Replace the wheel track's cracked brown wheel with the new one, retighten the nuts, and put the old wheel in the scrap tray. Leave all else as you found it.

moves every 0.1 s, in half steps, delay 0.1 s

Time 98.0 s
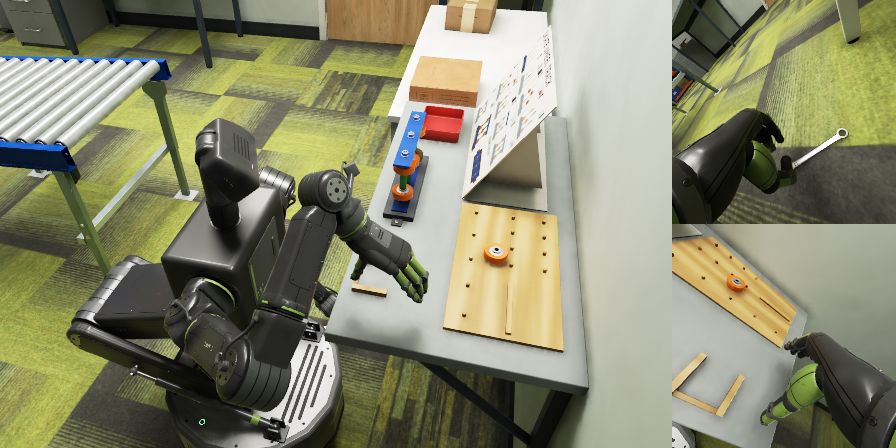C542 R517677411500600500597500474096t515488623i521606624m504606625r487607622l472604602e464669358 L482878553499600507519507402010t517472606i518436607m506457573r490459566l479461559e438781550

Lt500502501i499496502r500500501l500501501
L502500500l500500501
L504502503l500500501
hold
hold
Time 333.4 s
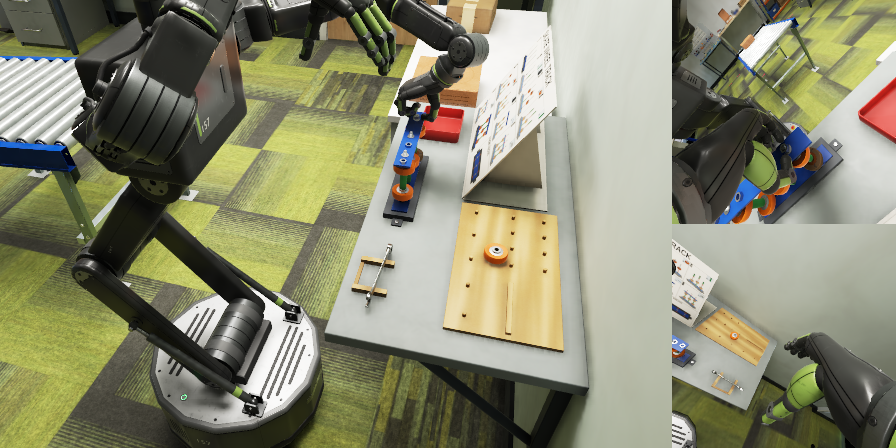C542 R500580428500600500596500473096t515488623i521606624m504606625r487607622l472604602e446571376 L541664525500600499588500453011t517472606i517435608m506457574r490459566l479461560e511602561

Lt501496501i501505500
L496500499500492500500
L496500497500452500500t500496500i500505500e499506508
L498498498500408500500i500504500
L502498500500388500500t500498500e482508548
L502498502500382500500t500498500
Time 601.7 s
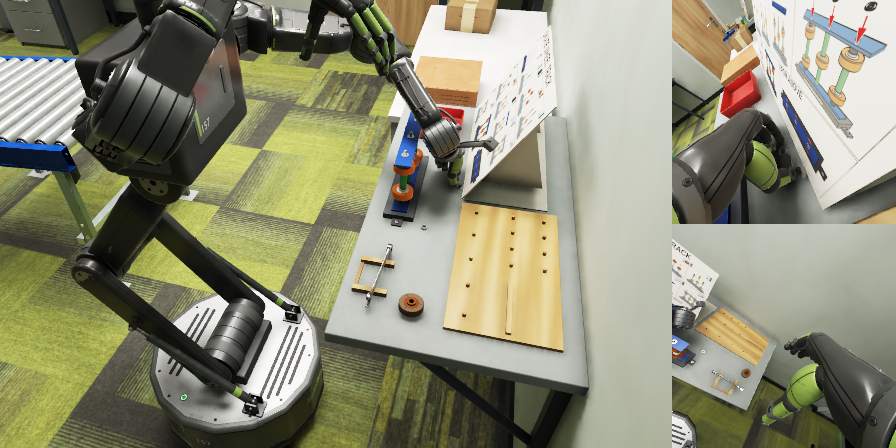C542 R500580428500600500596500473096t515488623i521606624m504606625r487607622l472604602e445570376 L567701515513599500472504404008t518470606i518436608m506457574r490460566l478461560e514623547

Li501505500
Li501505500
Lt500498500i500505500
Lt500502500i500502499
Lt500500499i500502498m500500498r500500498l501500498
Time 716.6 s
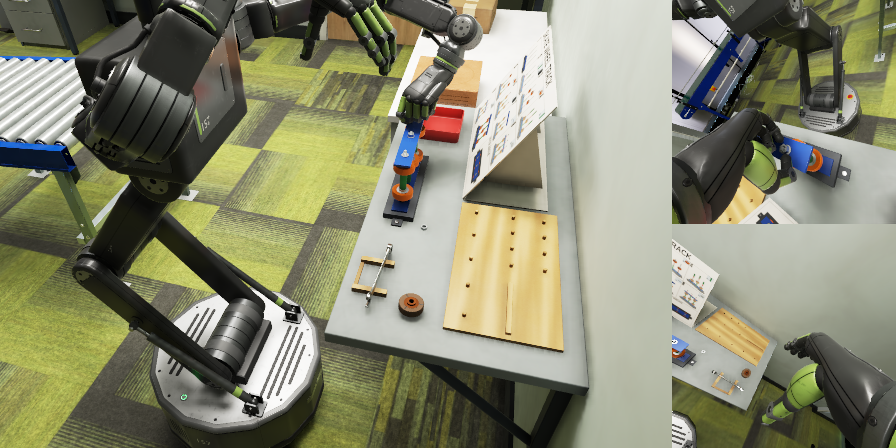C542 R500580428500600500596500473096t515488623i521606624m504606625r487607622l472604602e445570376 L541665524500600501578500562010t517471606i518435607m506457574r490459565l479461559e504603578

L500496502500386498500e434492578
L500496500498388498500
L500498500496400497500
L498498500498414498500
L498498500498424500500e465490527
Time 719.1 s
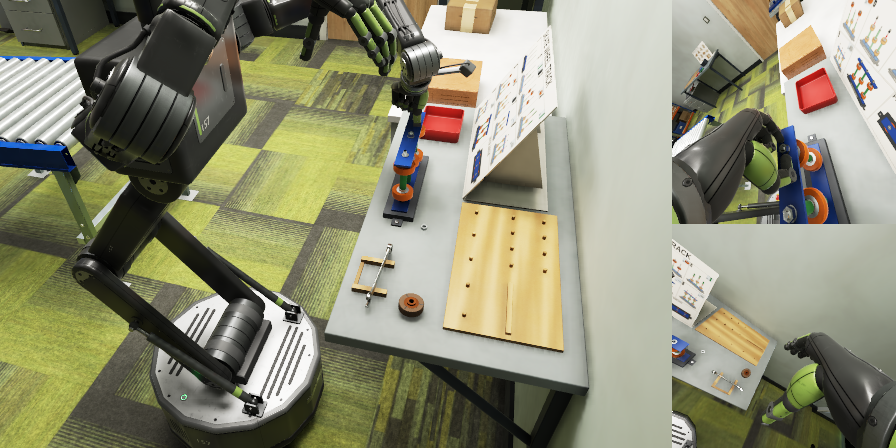C542 R500580428500600500596500473096t515488623i521606624m504606625r487607622l472604602e445570376 L540665526500600500501500400010t517471606i518435608m506457574r490459566l479461560e509594564

L498496502500508500500
L500496502500548500500t500496500i501506499e491490517
L502498502500592500500t500502499i500501499
L499498504500612500500t501500498i501502498m500500499r500500499l500500499e467486564
L499498504498616500500t501496497i501504497m500500497r500500497l500500497
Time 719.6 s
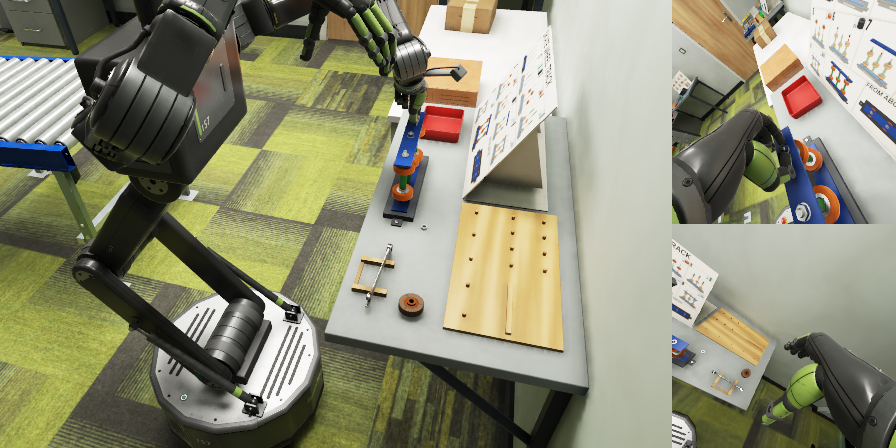C542 R500580428500600500596500473096t515488623i521606624m504606625r487607622l472604602e445570376 L540665526499600500467500406005t517468607i518440608m506457574r490459566l479461560e507592569

L500498500498618500500t501493497i501506497e445500590
L500498498498616498500t500494498i500506498m500500497r500500497e438524593
L500498498498612498500t500494498i501506498m500500497r499500497l501499498
L500498498500608500500i501507498m500500497l501499498
L500498498500598500500m500500497r500500497l501499498
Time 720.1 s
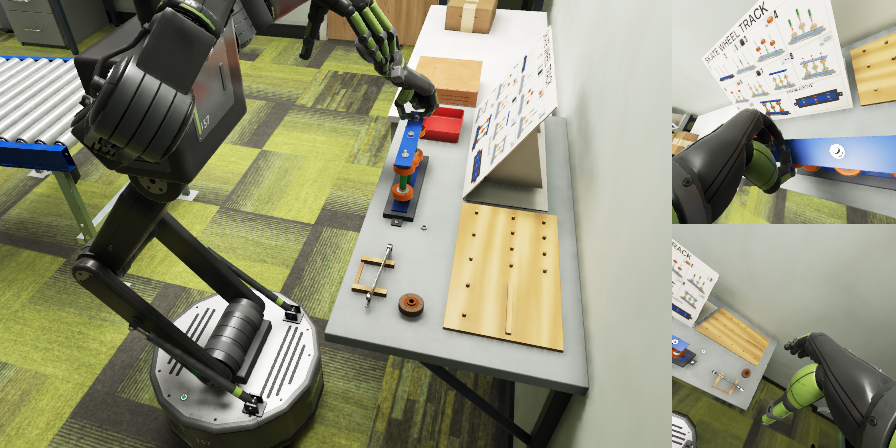C542 R500580429500600500596500473096t515488623i521606624m504606625r487607622l472604602e445570376 L541665526499600500401499484002t519466605i518442607m506457570r490459562l479460556e492595592

L500498498498586500500t499494498i501507497m500500497l500500498
L500498498498578500500i502507497m500500497r500499497l500500498
L498498498498574500500
L498498498498570500500i501507497m500500497l500499498
L498498498498568500500
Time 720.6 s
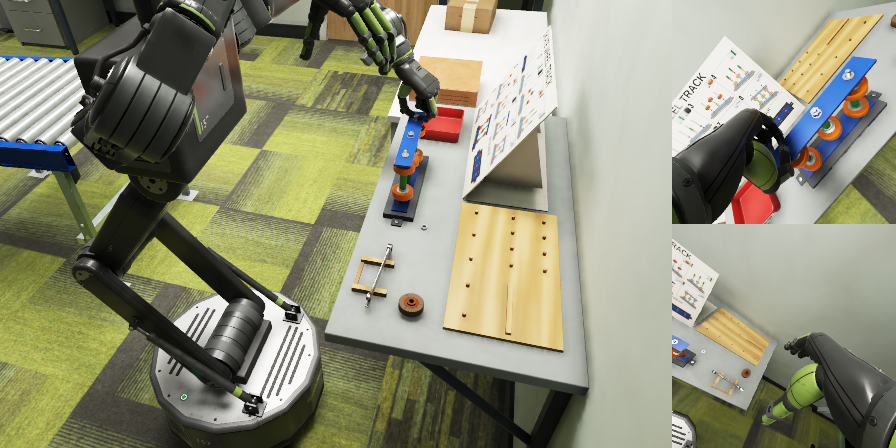C542 R500580428500600500596500473096t515488623i521606624m504606625r487607622l472604602e445570376 L541665526499600501420499561001t517465606i520442607m506457566r490459558l479460553e481601603

L499498496498570498500t501494497m500499498r500499499
L499498496500572498500
L499498496500574500500
L499498496500578500500
L497498495500592500500
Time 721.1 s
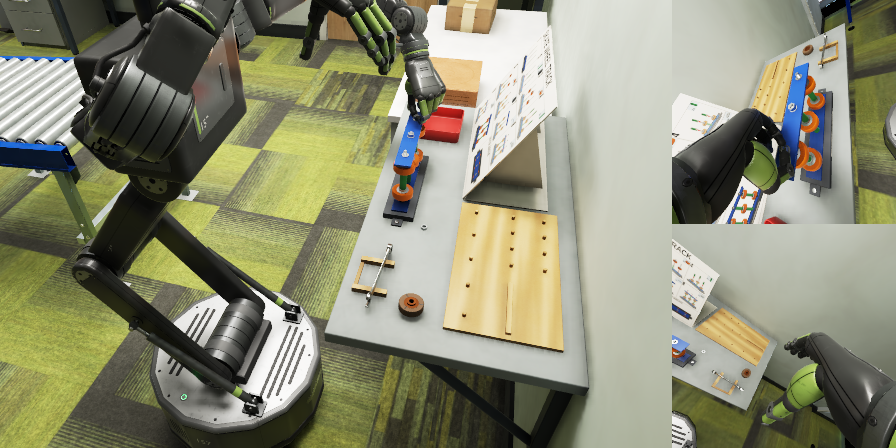C542 R500580429500600500596500473096t515488623i521606624m504606625r487607622l472604602e445570376 L542665525500600500474500596001t517466606i518443607m506456563r490458557l478459552e485602600

L495498495500606500500e565500436
L495498495500614500500
L495498495500618500500
L492498497500618500500e564502409
L492498497502620500500e551494409
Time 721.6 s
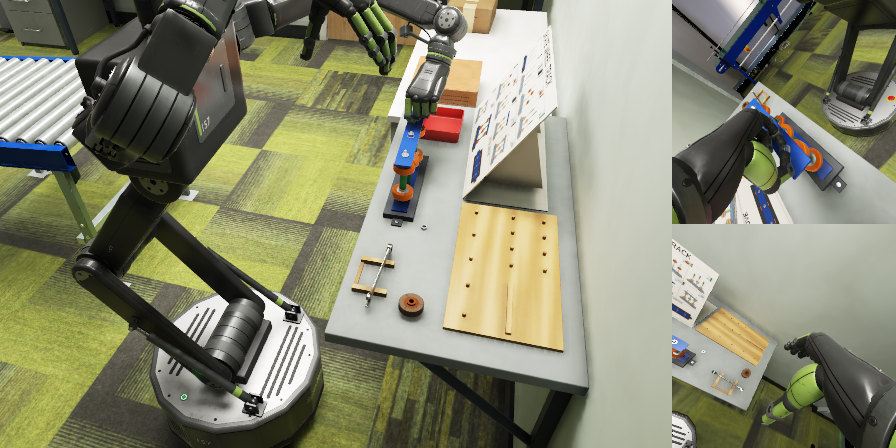C542 R500580428500600500596500473096t515488623i521606624m504606625r487607622l472604602e445570376 L541665525500600499564500577001t518466606i518443607m506456563r490458557l478459552e501604584

L492498497504618499500e543492414
L492498499504618499500e533494424
L492498501502618500500e522494441
L492498501502608500500t500495498i501505497r500499499e513488458
L494498501504566499500t500499499i500502499r500500499
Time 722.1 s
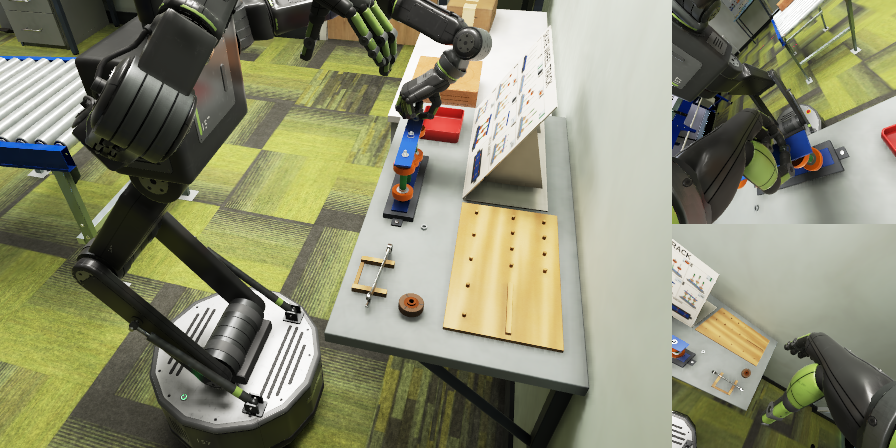C542 R500580428500600500596500473096t515488623i521606624m504606625r487607622l472604602e445570376 L540665525500600498598500478001t518466606i519443607m506456563r490458557l478459552e510602564

Lt500501500i500499500r500501500
Lt500504501i500497500r500500501
L496498499t499506501i499493500m500500501r500500501
Lt498506500i499493500m500501505r500501504l500501504
Lt499503500m500502507l500501503
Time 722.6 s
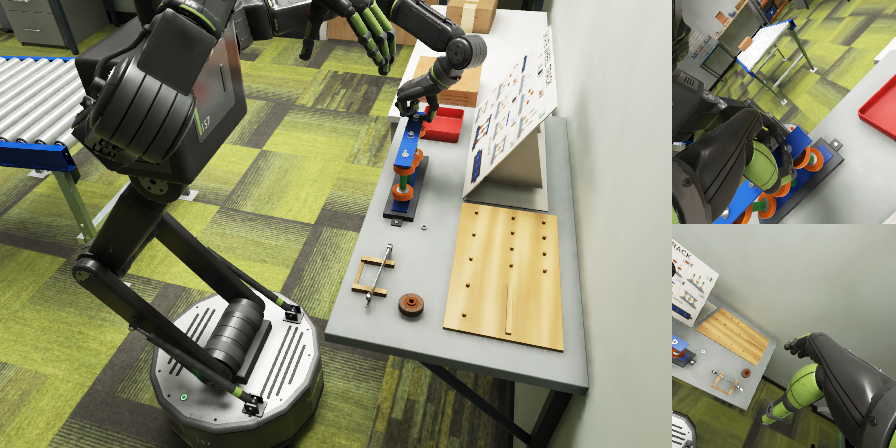C542 R500580428500600500596500473096t515488623i521606624m504606625r487607622l472604602e445570376 L540665524499600499587500451007t519470607i518439607m506456563r490458557l478459551e511601561

Lt500499500m500501507l501503504
L500496502500500500500m500500506r500501505l501501504
L498494502m500499504l501501504
L498492500r500500504
L498488500l500500502
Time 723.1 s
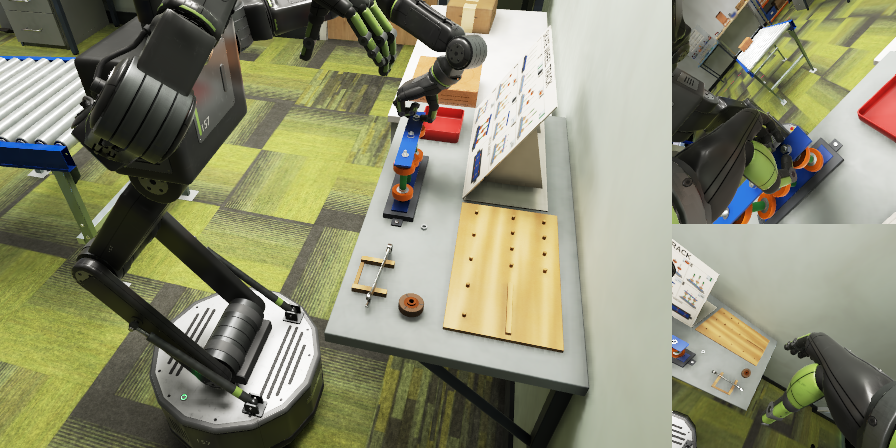C542 R500580428500600500596500473096t515488623i521606624m504606625r487607622l472604602e445570376 L540664525500600500587500451010t518471607i517434607m506457573r490460564l479461558e511601561

L498486500m500500501
Lr500500501
hold
hold
L498498498500454500500
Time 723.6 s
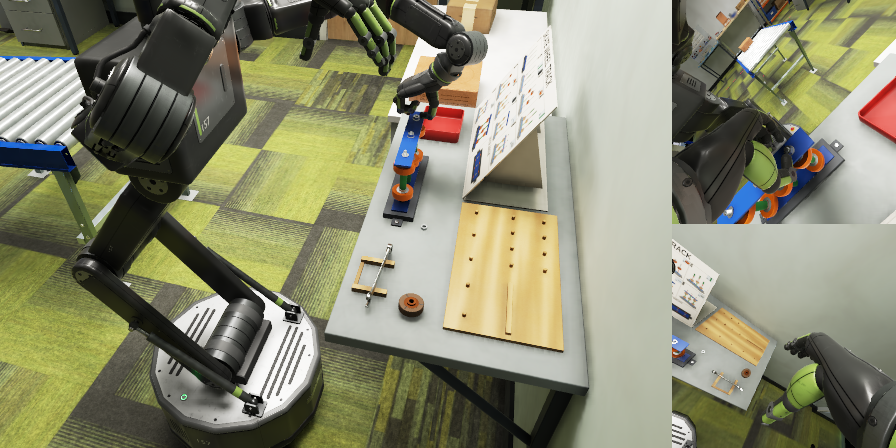C542 R500580428500600500596500473096t515488623i521606624m504606625r487607622l472604602e445570376 L540663525500600500587500451010t518471607i517434607m506457574r490460566l479461560e511600561

L500498498500408500500e494512523
L502500500500388500500
L502500500500386500500e476508559
L500498502500386500500
L500496502500386498500e456502582
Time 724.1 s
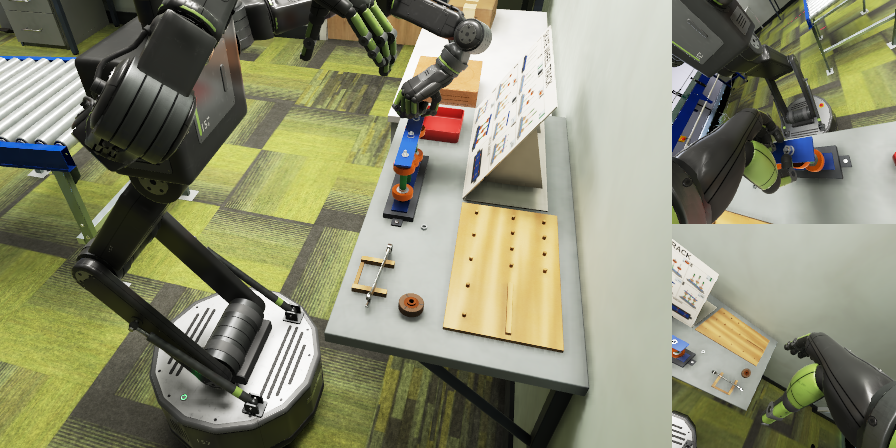C542 R500580428500600500596500473096t515488623i521606624m504606625r487607622l472604602e445570376 L541663524500600500597500524010t518471607i517434607m506457574r491460566l479461560e508603570

L500498500498386498500
L502498500498386500500e440498583
L502498502498386500500
L502498502498388498500
L500498502498400498500e440492555
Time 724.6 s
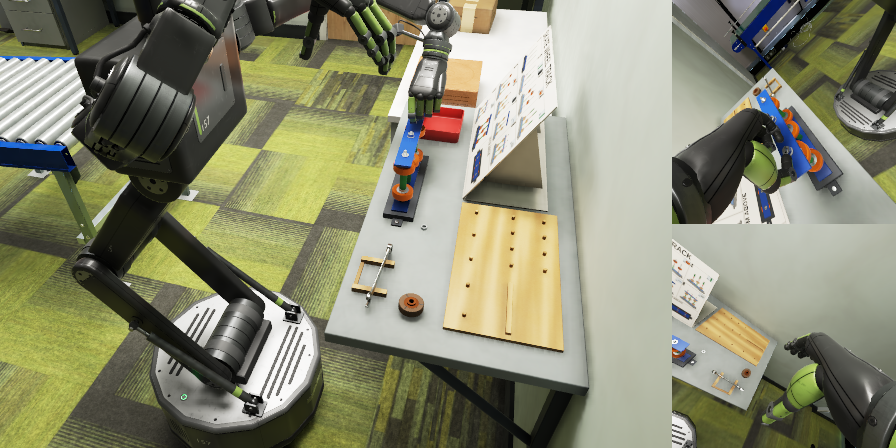C542 R500580429500600500596500473096t515488623i521606624m504606625r487607622l472604602e445570376 L542663525499600501527499596010t518471607i517434607m506457574r491460566l479461560e494602592

L498498500498412498500
L496498499498420498500
L496496499498424500500
L496496499500428500500e481506515
L496498499500428500500e493516507
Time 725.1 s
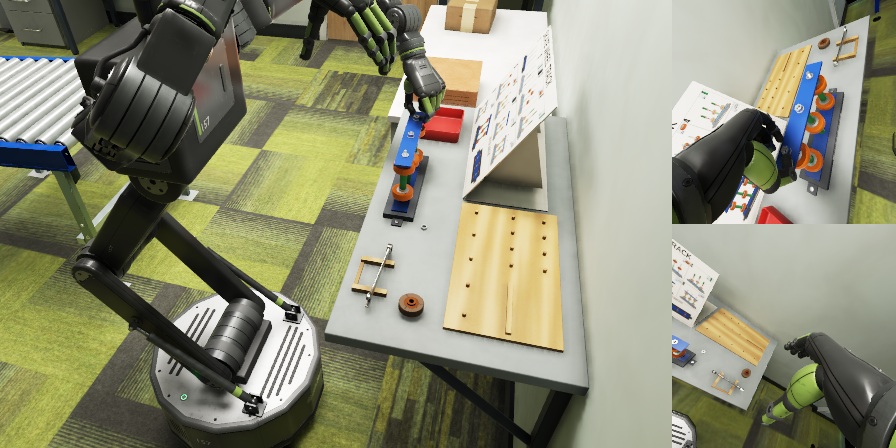C542 R500580428500600500596500473096t515488623i521606624m504606625r487607622l472604602e445570376 L542663525500600500448500585010t518471607i517434607m506457574r491460566l479461560e482601602

L498498502500426500500e499522504
L500498502500422498500
L498498502500418498500
L498496500500410500500
L498498500500402500500
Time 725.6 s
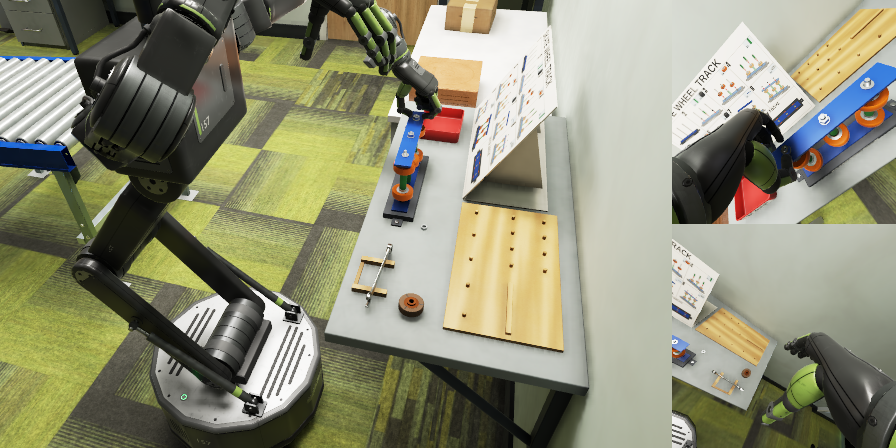C542 R500580429500600500596500473096t515488623i521606624m504606625r487607622l472604602e445570376 L541664526500600500405500531010t518471607i517434607m506457574r491460566l479461560e483604602

L496498499502394500500
L494498499502394500500
L496500499502428500500
L496504499502472500500t500496500i501504501
L496504501t500495500e508496487
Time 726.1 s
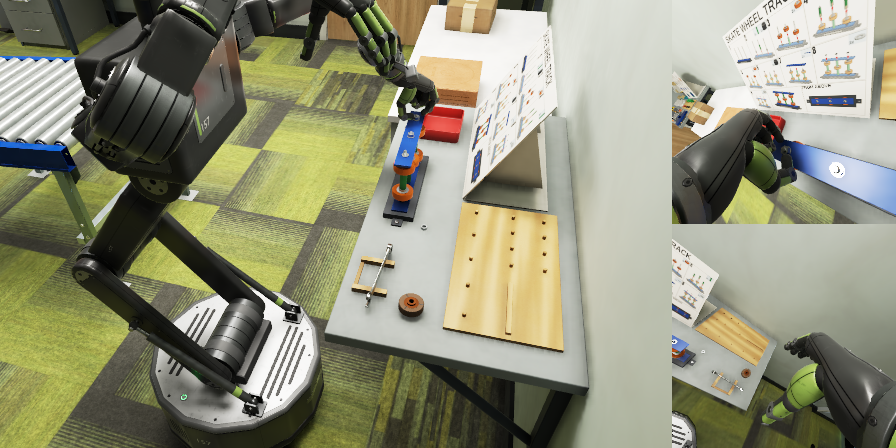C542 R500580428500600500596500473096t515488623i521606624m504606625r487607622l472604602e445570376 L541664526500600499414500448010t518471607i517434607m506457574r491460566l479461560e498603587

L496502501502500500500i501505500e503490496
Li500506500e503498494
Lt500502499i500502499
L500496500t500500498i500502498m500500498r500500498l500500498
Lt500496497i501504496m500500497r500500497
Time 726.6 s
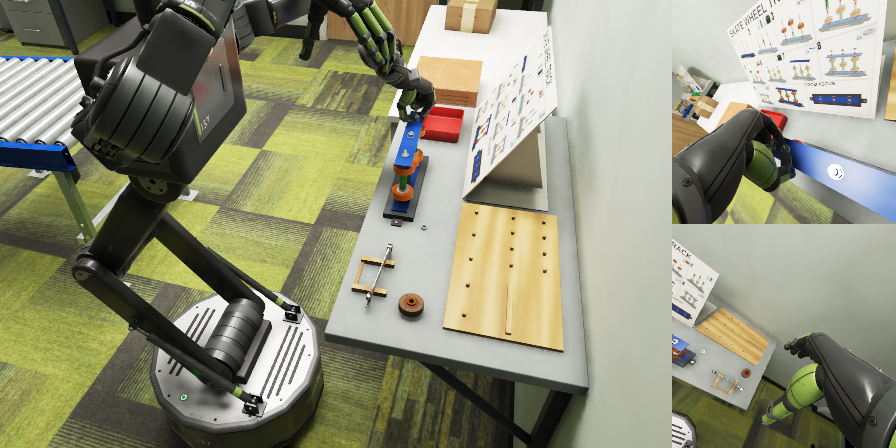C542 R500580428500600500596500473096t515488623i521606624m504606625r487607622l472604602e445570376 L541664526500600500416500446003t518467607i518441608m506457574r491460566l479461560e499602585

Lt500492497i501507497m500500497l501500497
L498498500500504500500m500500497r500500497l501499497
L500498500500542500500m500500497r499500497
L500498498500586500500t501493497i501507497m500500497l500500498
L500498500500606500500m500500497r500500497l500500498e429508575
